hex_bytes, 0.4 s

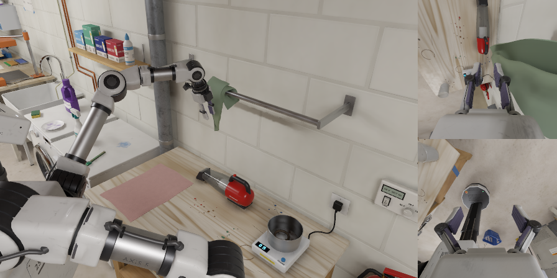R 14 617 302, 0 100 0, 0 0 -100, 96. L -5 571 1219, 24 94 23, 69 -34 65, 28. Camera 1100, 0 50 87, 100 1 0

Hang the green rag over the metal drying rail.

7FB8007FE8008008000017F87427AD8527FA80075B
